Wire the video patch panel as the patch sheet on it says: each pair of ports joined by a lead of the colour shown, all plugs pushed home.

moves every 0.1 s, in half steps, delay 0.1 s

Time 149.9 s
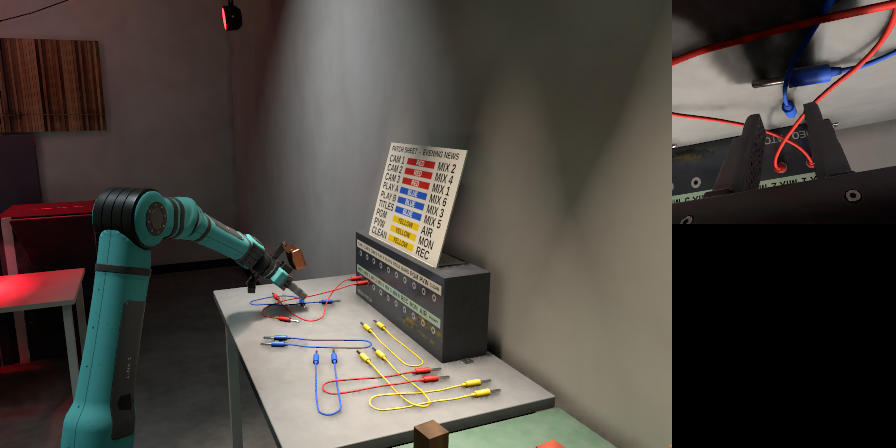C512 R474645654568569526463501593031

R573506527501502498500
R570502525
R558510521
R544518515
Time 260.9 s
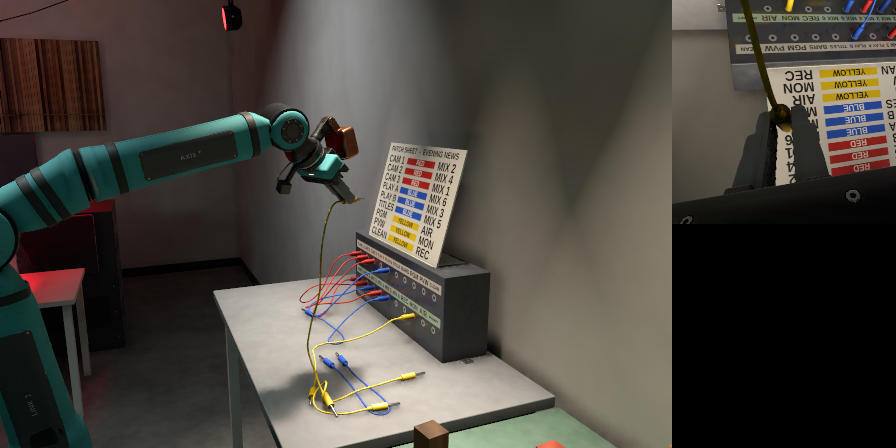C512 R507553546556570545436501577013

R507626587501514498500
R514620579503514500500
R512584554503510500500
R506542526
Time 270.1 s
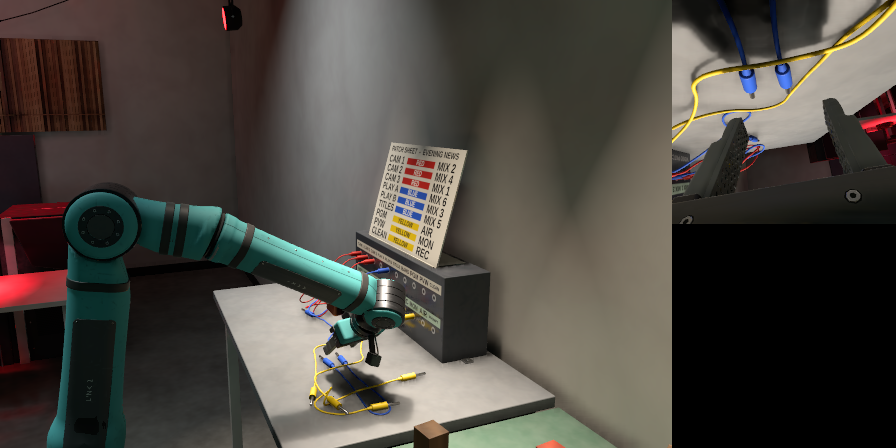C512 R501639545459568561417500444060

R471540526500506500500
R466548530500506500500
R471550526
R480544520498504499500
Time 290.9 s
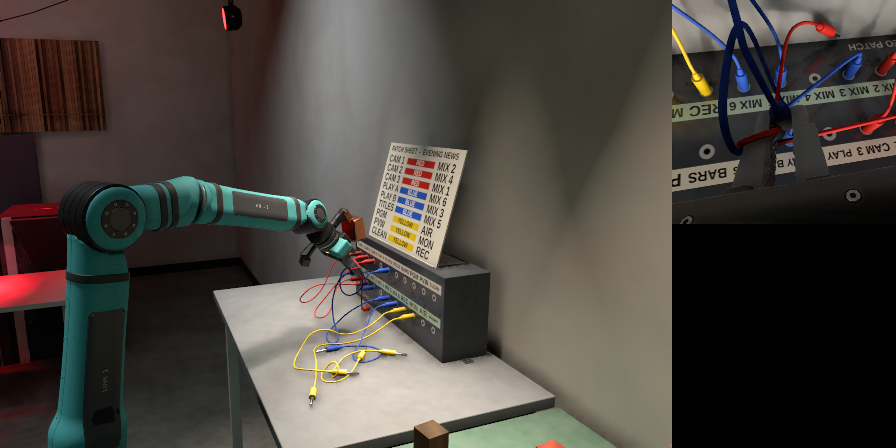C512 R515613613557575535448499585013

R563502469497532496500
R546502471497522496500
R533498471
hold
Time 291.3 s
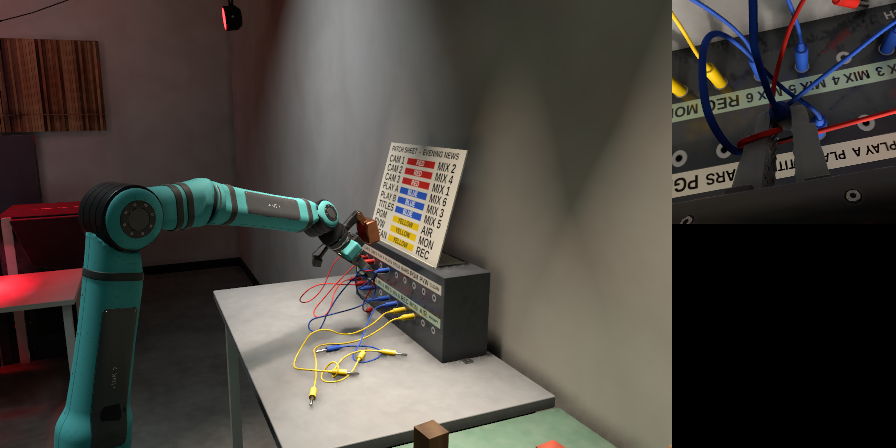C512 R524615613561574528459499591013

hold
hold
hold
hold
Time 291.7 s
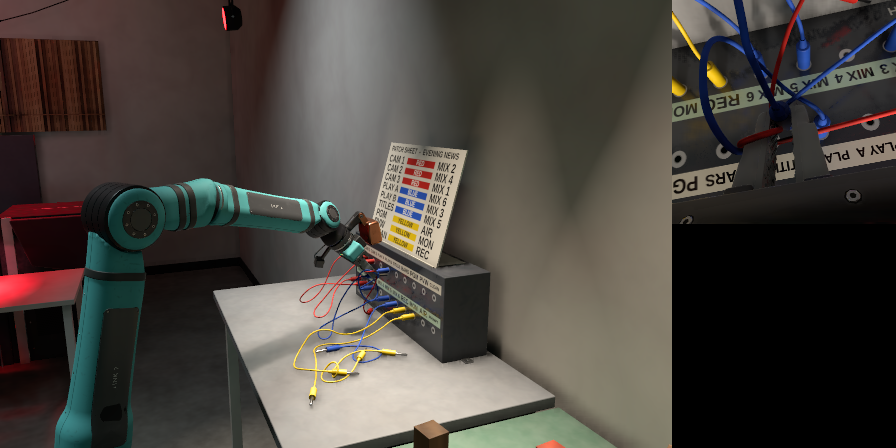C512 R525615613561574528460499592013

hold
hold
R510492467
hold
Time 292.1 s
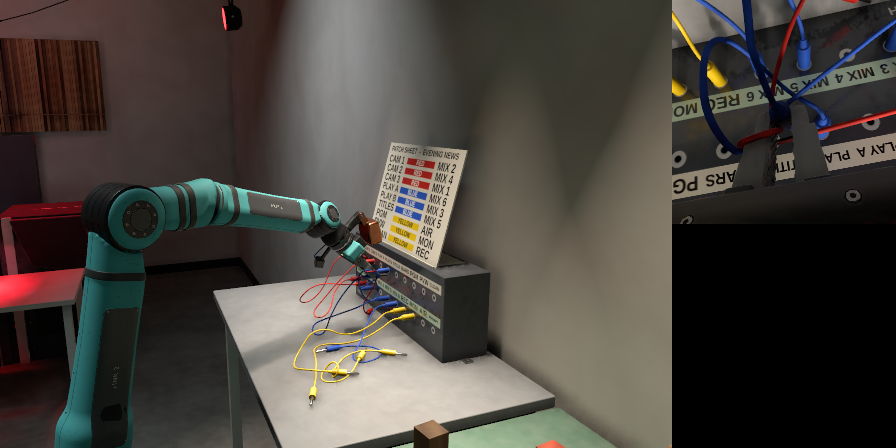C512 R525615613561574528460499592013

hold
hold
hold
hold
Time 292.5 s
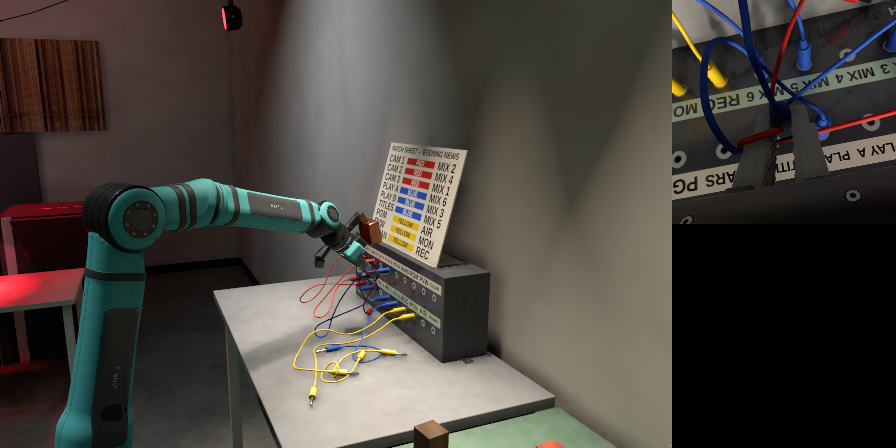C512 R525615613561574528460499592013

hold
hold
hold
hold
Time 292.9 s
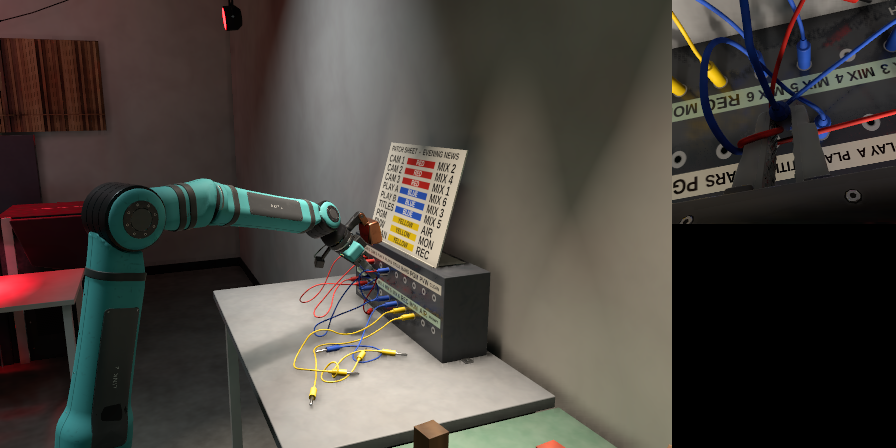C512 R525615613561574528460499592013

hold
hold
hold
hold
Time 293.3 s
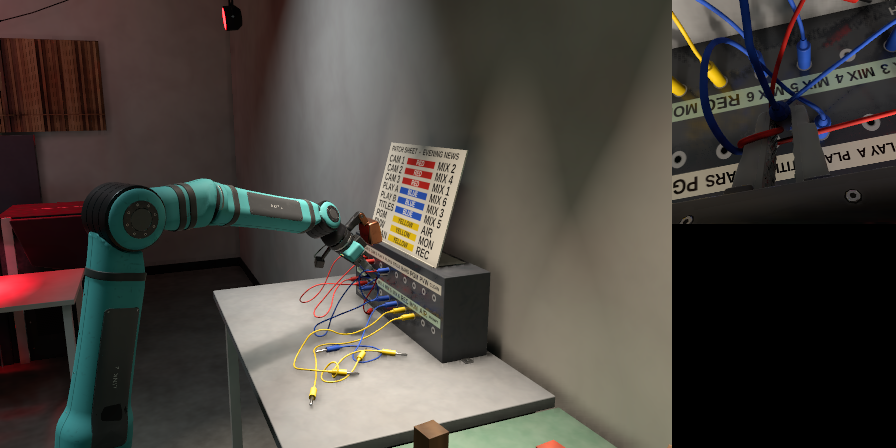C512 R525615613561574528460499592013

hold
hold
hold
hold
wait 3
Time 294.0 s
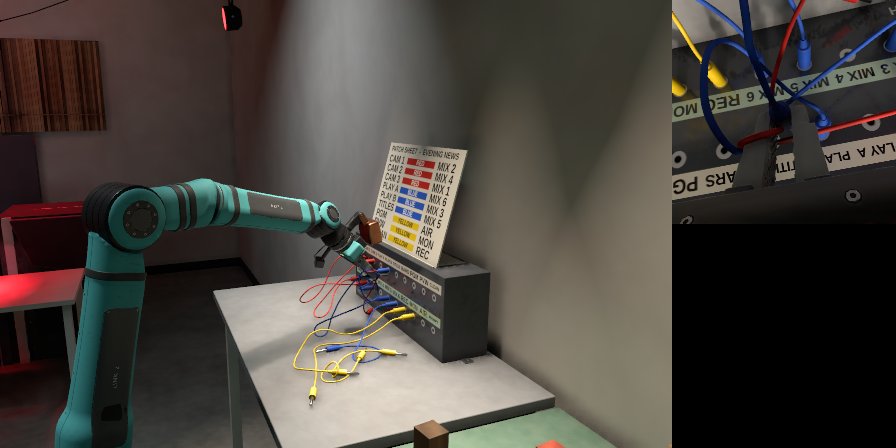C512 R525615613561574528460499592013

hold
R522490449499518488500
R533488436500522480500
R537488435500522480500
R536486446
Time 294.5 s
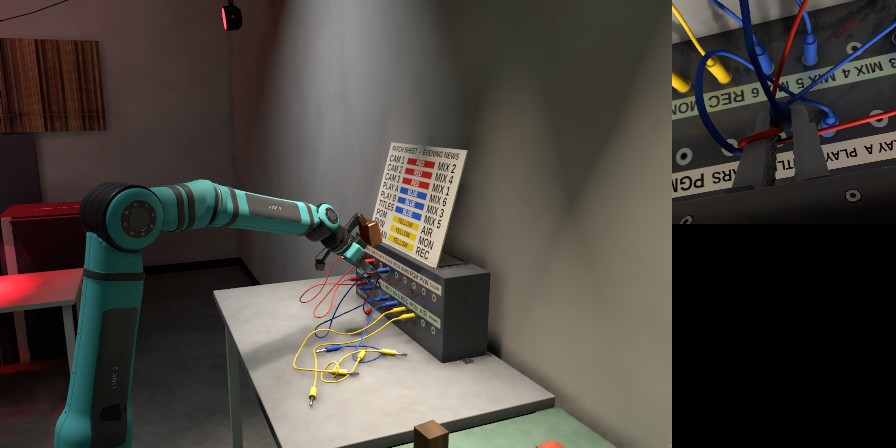C512 R527616612566570528462499592013

R497496497499500502500 B500500500
hold
R491496492498502504500
hold
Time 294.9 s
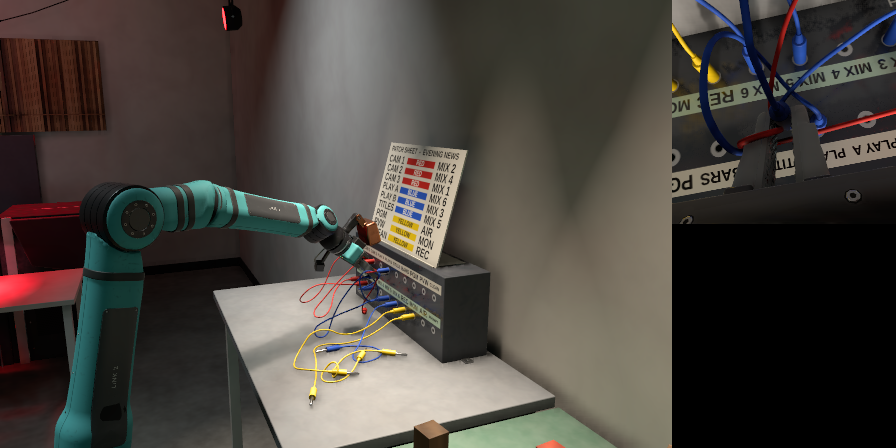C512 R526616614565570530459499591013

hold
hold
hold
hold
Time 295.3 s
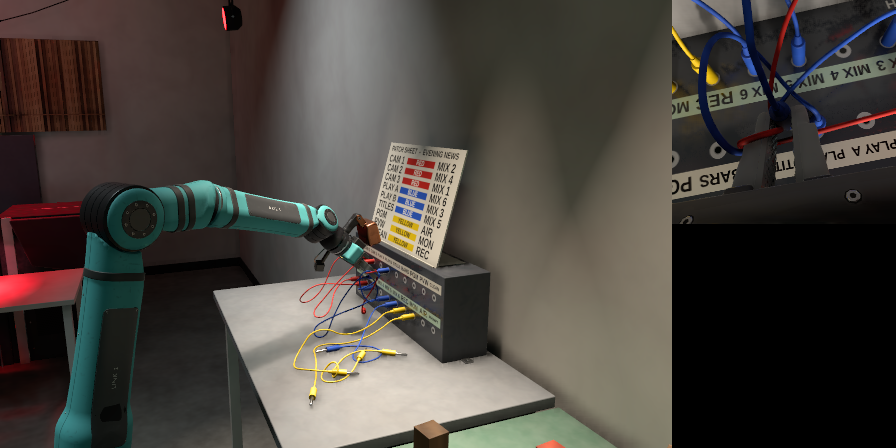C512 R526616615565570531459498591013

hold
hold
R500490476
R493488477
